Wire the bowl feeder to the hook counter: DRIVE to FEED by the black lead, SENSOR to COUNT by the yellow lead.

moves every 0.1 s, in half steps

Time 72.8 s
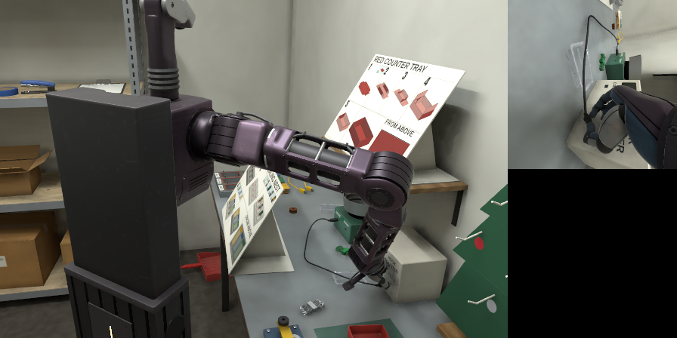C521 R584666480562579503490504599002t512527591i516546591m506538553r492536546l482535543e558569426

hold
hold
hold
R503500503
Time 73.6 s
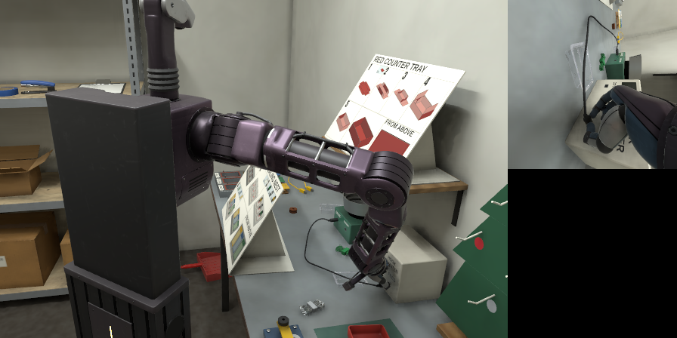C521 R584666480562579503490504599002t512527591i516546591m506538553r492536546l482535543e558569426

Rt502519488
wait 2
Rt501510495i501492496
Rt501500500i500499500
Rt500498500i500502500
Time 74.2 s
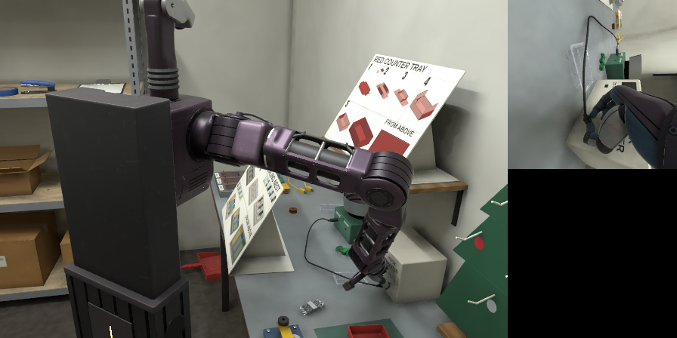C521 R584666480562579503490504599002t512527592i516546591m506538553r492536546l482535543e558569426

R503500503t500495500i500505500
hold
Rt501498500i500505501m500499503r500499502l500499502
Rt501501500i499503501m500500505r500499503l500499503
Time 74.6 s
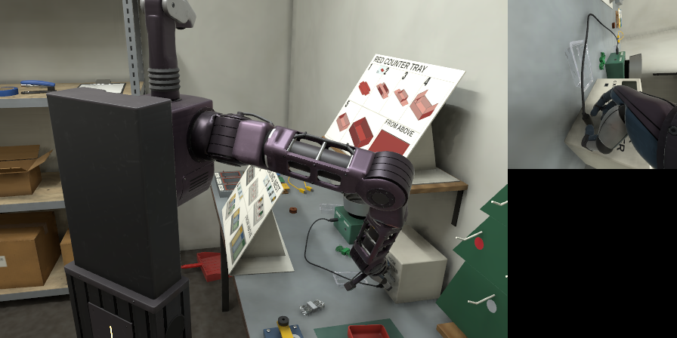C521 R585666480562579503490504599009t512523592i516550591m506538553r492536546l482535543e558570426

Rt502502499m500500505r500498506l500498505
R496500500t502502499i499501500m499500505r500499503l500499503
R490500497i500501500m499499504l500500503
R484500493499500498500i500501500m500499504r500500502l500500501
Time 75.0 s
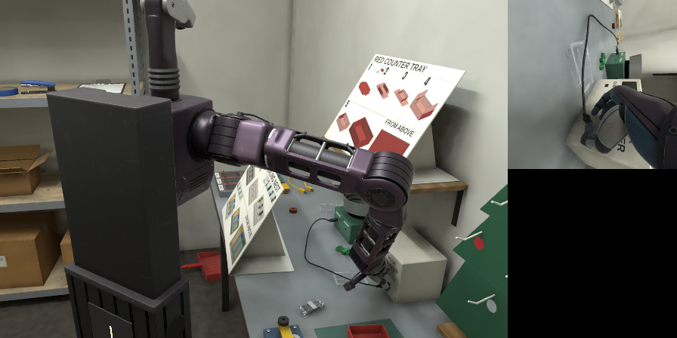C521 R584666480562579503490504599007t514525591i515553592m505537560r492535551l481533547e558570426

R479500491m500500502l501500501
R480502493501500497500l501500501
R483502494m500500501r500500502
R488502496l500500501
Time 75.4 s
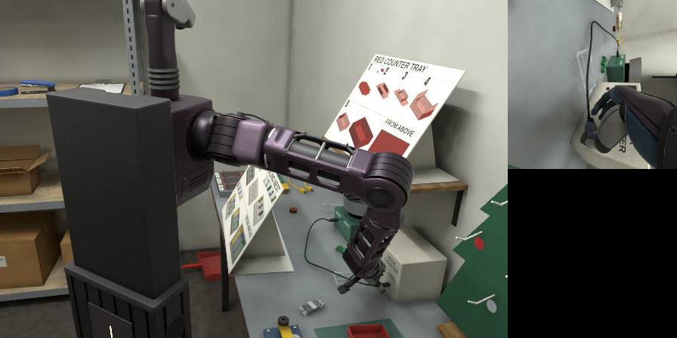C521 R581667478563578504490503599007t514525591i515554592m505537562r492534554l482534549e558570425

R493500498
Rr500499501
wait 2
Rt500505500i500495500l500499501
hold
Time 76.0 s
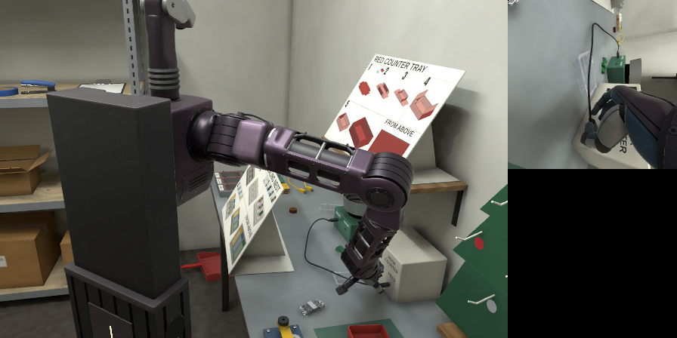C521 R580667478563578504490503599006t514526591i515553592m505536562r492533555l482533550e558570425

Rt500504500i501495500
Rt500502500
Rt500502500i500498500
Rt501502498i501495498m500500499l501500499
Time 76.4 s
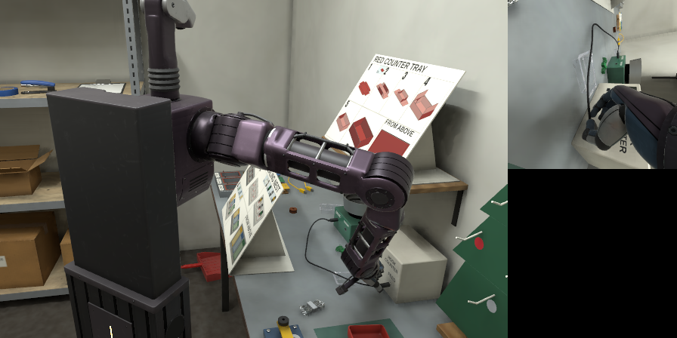C521 R580667478563578504490503599000t515531591i515548592m505536562r492533555l482532550e558570425

Rt500501500i500499500m500501500l501500500
hold
R499500503m500500501
R501500504
